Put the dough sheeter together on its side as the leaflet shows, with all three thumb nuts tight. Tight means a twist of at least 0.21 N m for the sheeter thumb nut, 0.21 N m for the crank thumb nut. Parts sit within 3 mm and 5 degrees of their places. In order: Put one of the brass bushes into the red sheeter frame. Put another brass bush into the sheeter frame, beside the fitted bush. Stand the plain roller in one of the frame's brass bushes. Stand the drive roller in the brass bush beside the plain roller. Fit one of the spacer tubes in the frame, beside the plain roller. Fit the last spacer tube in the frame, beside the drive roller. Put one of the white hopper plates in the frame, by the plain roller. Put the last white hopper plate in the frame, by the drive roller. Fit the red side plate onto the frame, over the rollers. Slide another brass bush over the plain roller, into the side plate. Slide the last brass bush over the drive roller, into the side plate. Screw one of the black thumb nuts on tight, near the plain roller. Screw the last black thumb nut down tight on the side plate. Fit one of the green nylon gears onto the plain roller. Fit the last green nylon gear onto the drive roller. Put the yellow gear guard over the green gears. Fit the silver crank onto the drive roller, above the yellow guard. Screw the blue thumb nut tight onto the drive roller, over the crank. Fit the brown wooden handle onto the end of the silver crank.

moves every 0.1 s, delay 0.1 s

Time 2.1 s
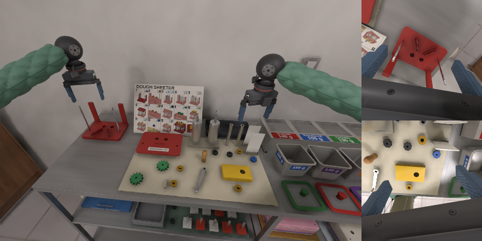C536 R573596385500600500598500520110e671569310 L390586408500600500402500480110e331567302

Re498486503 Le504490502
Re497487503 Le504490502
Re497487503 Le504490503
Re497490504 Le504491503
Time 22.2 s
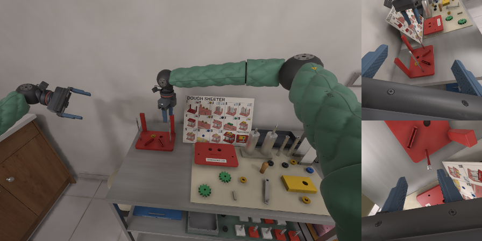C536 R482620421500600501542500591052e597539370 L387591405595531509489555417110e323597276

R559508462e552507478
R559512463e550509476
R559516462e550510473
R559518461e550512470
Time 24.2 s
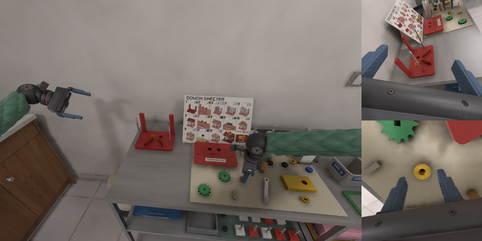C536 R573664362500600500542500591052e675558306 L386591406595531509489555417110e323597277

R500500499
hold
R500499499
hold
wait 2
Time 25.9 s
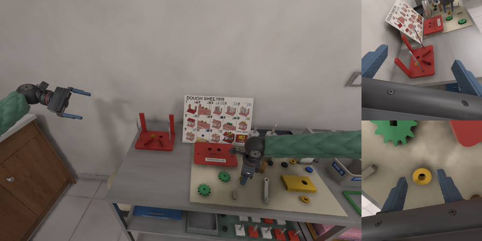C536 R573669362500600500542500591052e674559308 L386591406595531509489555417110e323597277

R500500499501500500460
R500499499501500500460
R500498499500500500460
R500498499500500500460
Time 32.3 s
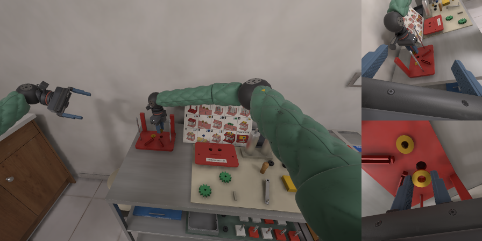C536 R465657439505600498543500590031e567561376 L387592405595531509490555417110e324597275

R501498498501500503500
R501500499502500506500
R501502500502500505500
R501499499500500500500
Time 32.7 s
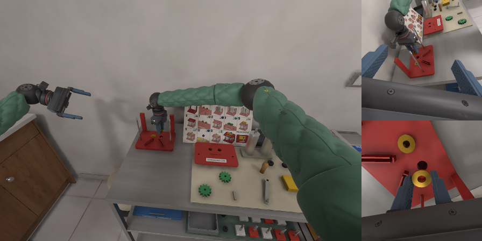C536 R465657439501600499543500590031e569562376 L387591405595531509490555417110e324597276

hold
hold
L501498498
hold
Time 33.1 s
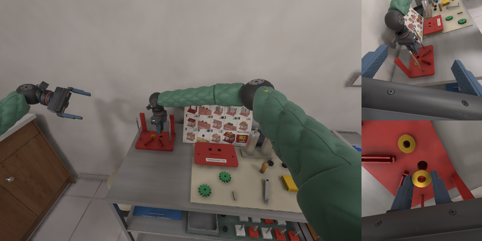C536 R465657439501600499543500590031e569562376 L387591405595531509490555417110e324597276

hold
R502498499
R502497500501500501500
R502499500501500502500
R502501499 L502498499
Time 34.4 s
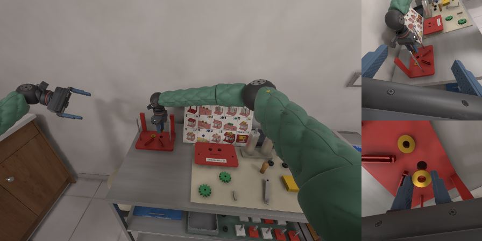C536 R465657439500600500543500590031e570562376 L387591405595531509489555417110e324597275

R501495499
hold
hold
hold
R499499499
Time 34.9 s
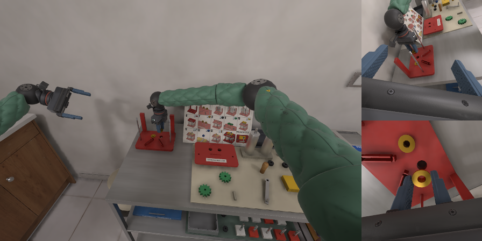C536 R465656439500600500543500590031e571562376 L387591405595531509490555417110e324597275

R498499500
R499501500
R500503499
R501504499
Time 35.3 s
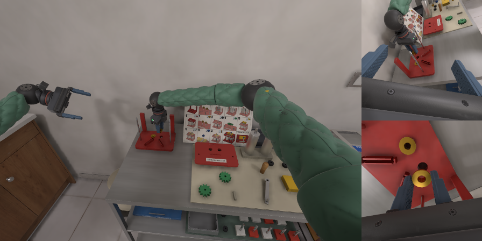C536 R464657439500600500543500591031e569562376 L387591405595531509490555417110e324597275

R501498499
hold
hold
hold
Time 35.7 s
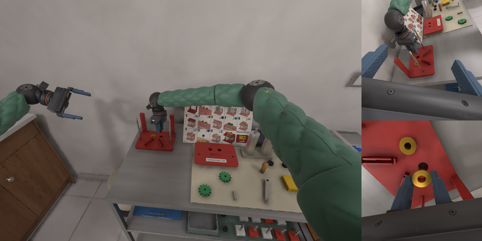C536 R464657439500600500543500590031e569563376 L387591405595531509490555417110e324597276

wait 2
R502497499
R502495499
hold
R501496499
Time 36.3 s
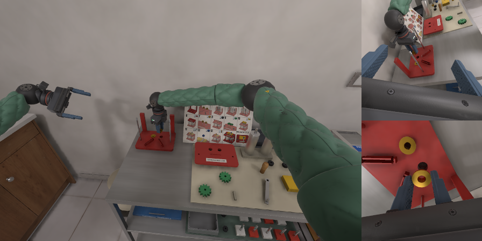C536 R464656439500600500543500590031e570562376 L387591405595531509490555417110e324597275

hold
hold
hold
R501499498
R502499497
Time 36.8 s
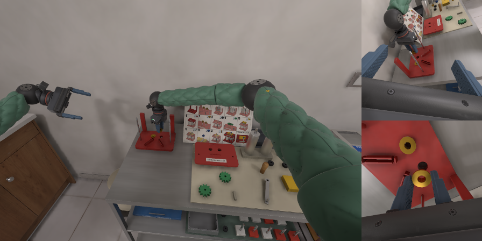C536 R464656439500600500543500590031e570562376 L387591405595531509490555417110e324597275

R502501498
R502503499
R501504499
R501504499
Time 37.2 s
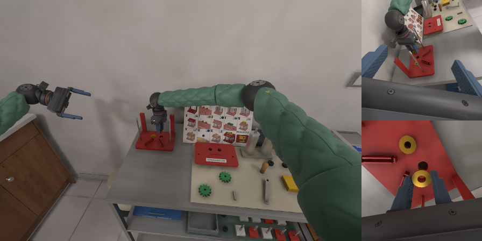C536 R465657438500600500543500590031e570563376 L387591405595531509489555417110e324597275

R501498499
hold
hold
hold
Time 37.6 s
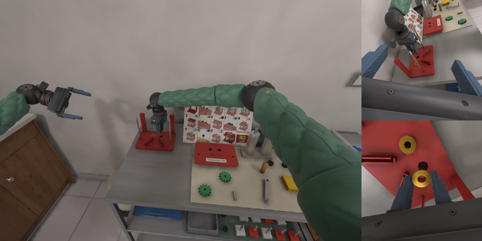C536 R465657439500600500543500590031e570563376 L387592405595531509490555417110e324597276

hold
L502498498
R502498498
hold
R502500499
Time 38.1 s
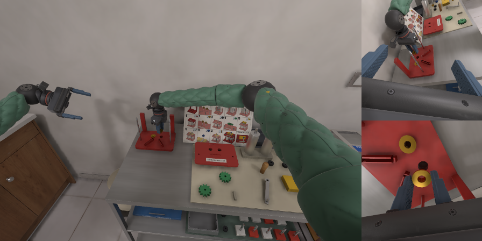C536 R465657438500600500543500590031e570563376 L387591405595531509490555417110e324597275

R501502499
R501504499
R501498499
hold
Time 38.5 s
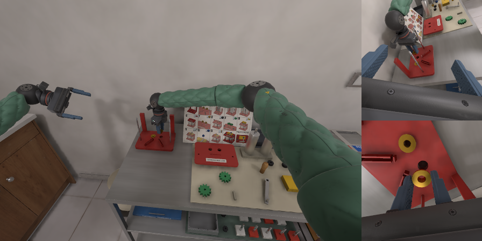C536 R465657438501600499542501591031e570564376 L387591405595531509489555417110e323597276

hold
hold
hold
hold
R501496499
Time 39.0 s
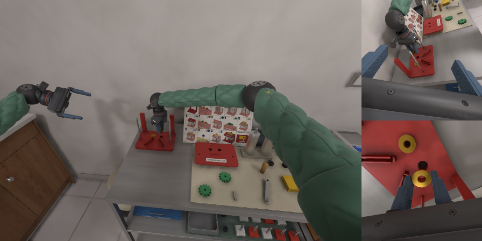C536 R465657438500600500543500590031e571563376 L387591405595531509489555417110e324597275

R501495499
R501495499
hold
hold
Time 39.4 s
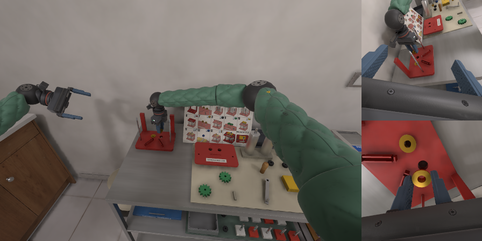C536 R465656438500600500543500590031e571563376 L387591405595531509490555417110e324597275

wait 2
R502499500
R502500501
R501501501
R501503500
R501504499
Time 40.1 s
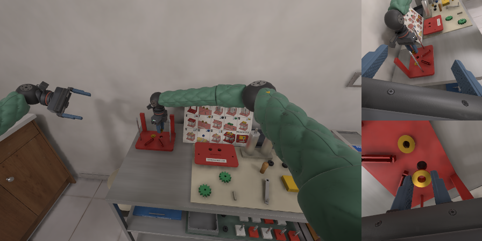C536 R465657439500600500543500590031e570564376 L387591405595531509489555417110e324597275

R501498499
hold
hold
hold
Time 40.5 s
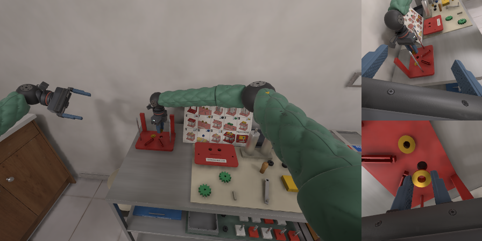C536 R465657439500600500543500591031e570564376 L387592405595531509490555417110e324597276

hold
hold
R501496498
R501495499
R501495499
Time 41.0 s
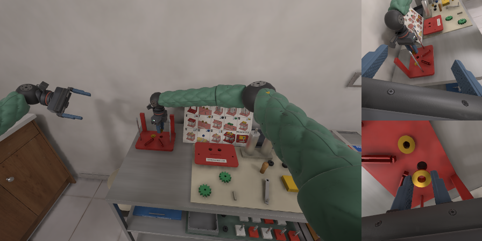C536 R465657439500600500543500590031e571564376 L387591405595531509490555417110e324597275

hold
hold
hold
R502499498
R503499497
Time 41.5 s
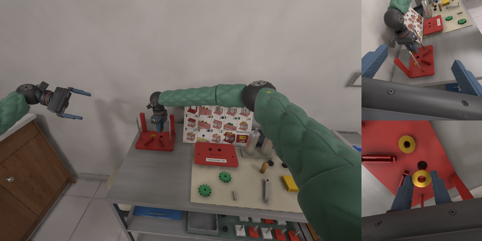C536 R465656439500600500543500590031e571563376 L387591405595531509490555417110e324597275

R503500498
R502502499
R501504499
R501504498
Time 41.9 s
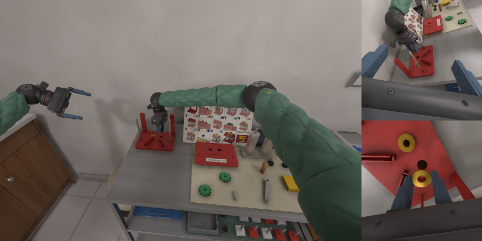C536 R465657438500600500543500590031e571564376 L387591405595531509489555417110e323597275

R501504499
R501498499
hold
hold
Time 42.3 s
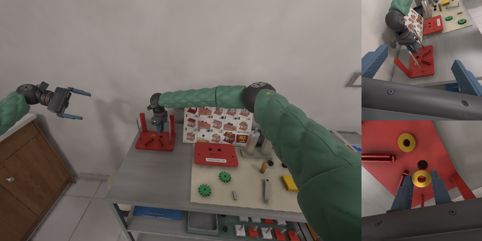C536 R465657438500600500543500590031e571565376 L387592405595531509490555417110e323597276

hold
hold
hold
R501496499
R501494499
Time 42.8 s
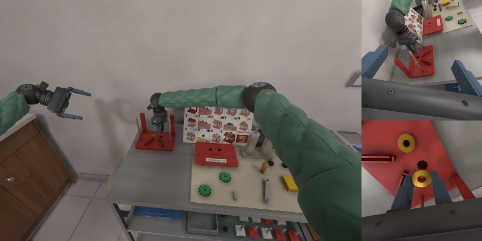C536 R465657438500600500543500590031e571564376 L387591405595531509489555417110e324597275

hold
hold
hold
hold
R499499500
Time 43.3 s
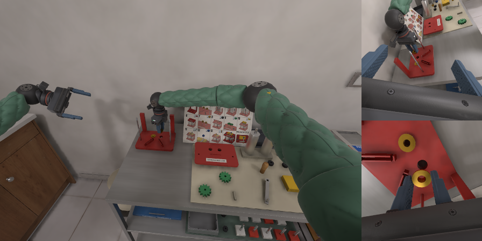C536 R465656438500600500543500590031e571564376 L387591405595531509490555417110e324597275

R497500501
R498501500
R500503500
R502498499
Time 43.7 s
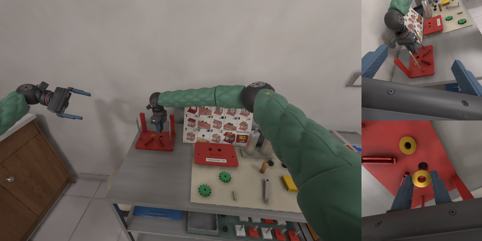C536 R464657439500600499542500591031e570565376 L387591405595531509490555417110e324597275

hold
hold
hold
hold
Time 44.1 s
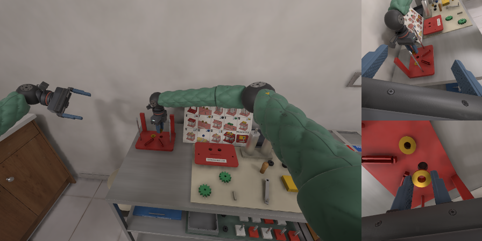C536 R464657439500600500543500590031e570565376 L387592405595531509489555417110e324597275

R501497498500501500500
R501495499500504500500 L502498498
R501494499500508500500
R502496499500513500500
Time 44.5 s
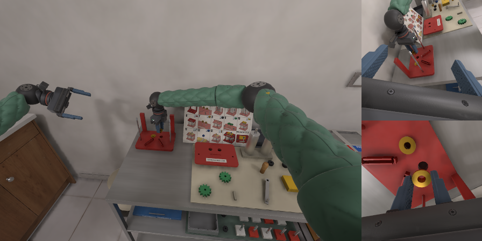C536 R464656439500600500546500589031e570564376 L387591404595531509490555417110e324597275

R502498499500516500500
R501498499500517500500
R501498499500517500500
R501499499500517500500
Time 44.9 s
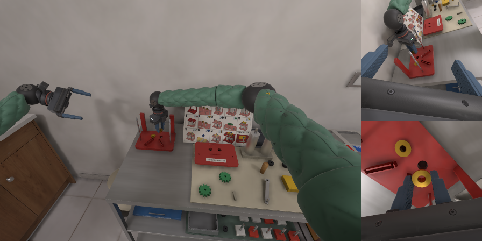C536 R465655439500600500565500576031e571565376 L387591404595531509489555417110e323597275

R502499500501516500500
R502498500501516500500
R501500499500513500500
R501504498500508500500
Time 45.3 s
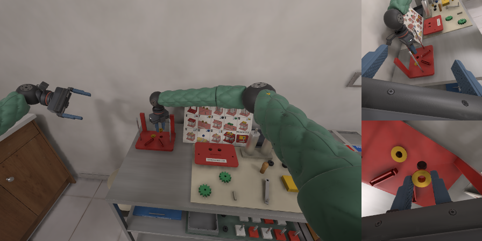C536 R465656439500600500581500559031e571565376 L387591404595531509490555417110e324597275

R501509499500504500500
R502512500
R501515499
R501514499
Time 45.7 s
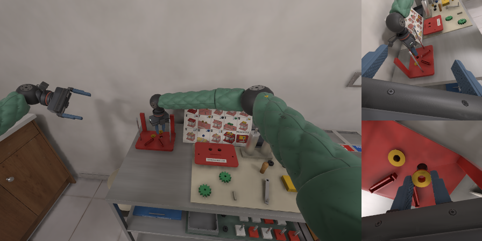C536 R465660439501600500584500554031e570568375 L387592405595531509490555417110e324597275

R501512499
R502505499
hold
hold
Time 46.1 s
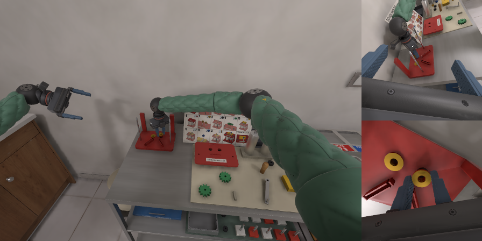C536 R465665439501600500584500554031e569571375 L387592404595531509489555417110e324597275

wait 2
R502500500500500501500
R502501500
R502503500
R501503499
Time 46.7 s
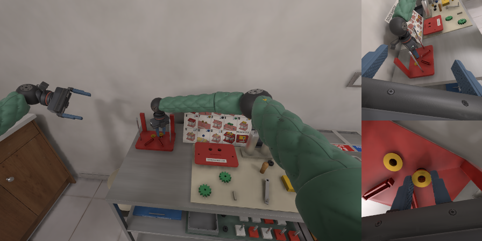C536 R465665439500600500584500554031e570571375 L387592404595531509490555417110e324597275

R501504499
R501504499
R501505499
R501496499
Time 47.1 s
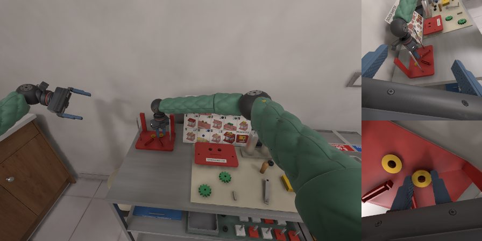C536 R465667439500600500584500555031e569573375 L387591404595531509489555417110e324597275

hold
hold
R502499498 L502498498
hold
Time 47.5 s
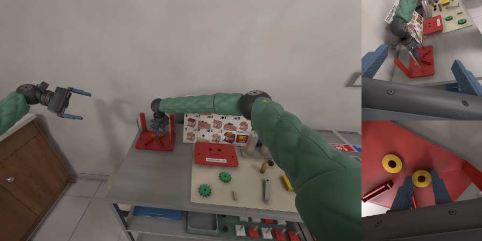C536 R465667439500600500584500555031e570572375 L387591404595531509489555417110e323597275

hold
R501496499
R501495499
hold
hold
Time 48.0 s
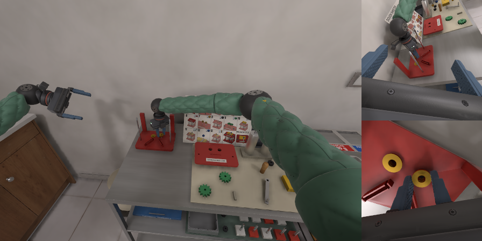C536 R465666439500600500584500554031e570572375 L387592404595531509490555417110e323597275

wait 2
R502498498
R502500498
R502502499
R501503499
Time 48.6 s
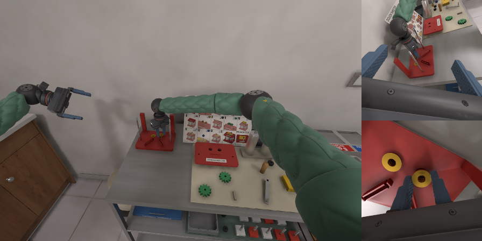C536 R465666439500600500584500554031e570572375 L387592404595531509490555417110e323597275

R501503499
R501505499
R502505499
R502504499
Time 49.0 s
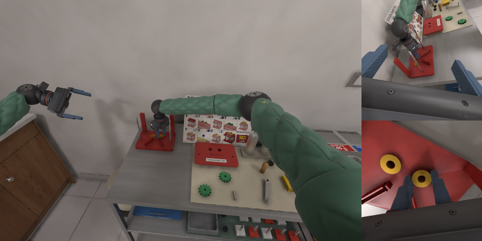C536 R465669439500600500584500555031e570574375 L387592404595531509490555417110e324597275

R502503499
R501498498
hold
hold
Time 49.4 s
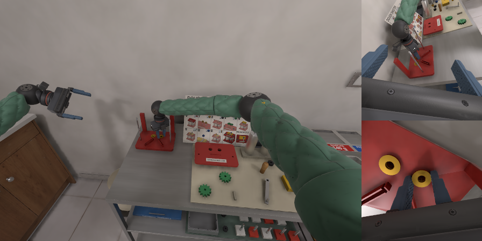C536 R465669439500600500584500555031e569574375 L387592404595531509490555417110e323597275

hold
hold
R502498499500500500515
R502498499500500500510
hold
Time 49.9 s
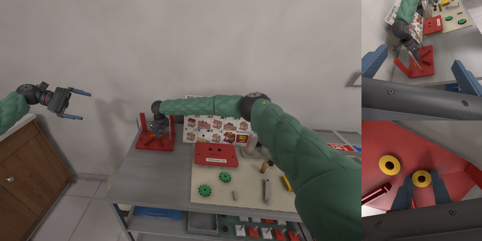C536 R465669439500600500584500554034e570574375 L387592404595531509490555417110e323597275

R501498499
hold
hold
hold
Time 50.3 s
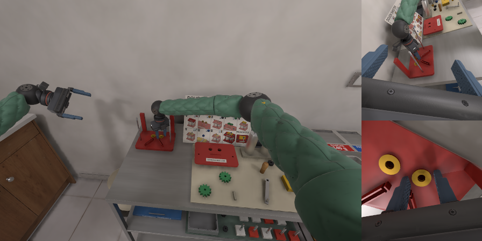C536 R465669439500600500584500554041e570574375 L387592404595531509489555417110e323597275

hold
R501486499
R501471499
R500453499e497482502
R502442497e498476503 L502498498
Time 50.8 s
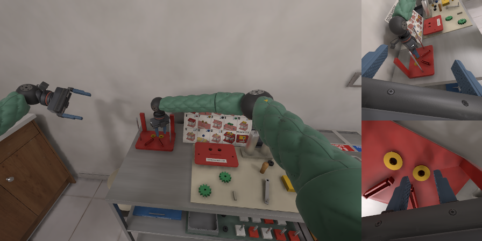C536 R465662438500600500584500554041e571572375 L387592404595531509490555417110e324597275

R509434496500501501500e507472502
R520433495500503500491e517471499
R530436493499504500500e524473497
R537439492499505500500e528476495
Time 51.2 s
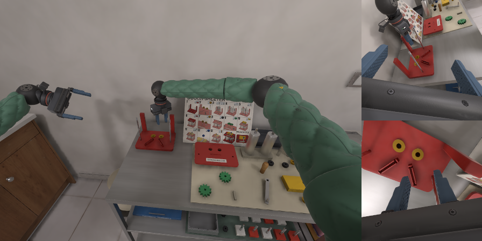C536 R470636437499600501585500552035e579559375 L387592404595531509490555417110e324597275

R546451489499507500500e537482491
R555459486500508500500e543483488
R562472484499509500500e548489484
R564478483499509500500e549494481
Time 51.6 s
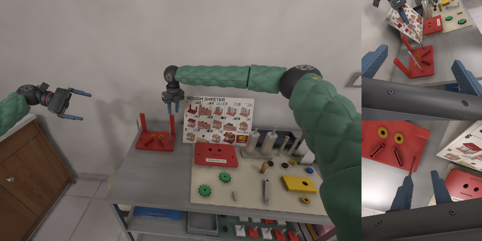C536 R489617433499600501590500544032e598547370 L387592404595531509489555417110e323597275

R568483483499510500500e551497478
R568488482499510499500e549500476
R570490483499510499500e549500473
R569491483499509500500e547502471
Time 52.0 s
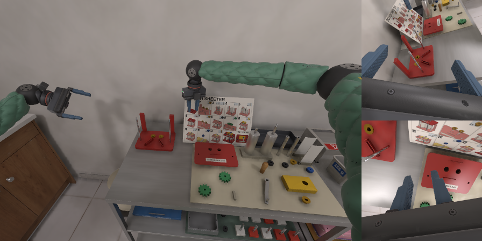C536 R516611426499600500595500531032e621544360 L387591404595531509489555417110e323597275

R570491483500510500500e548502467
R567492482500510500500e543503467
R569492482499510500500e541503465
R569493482499510500500e540505463
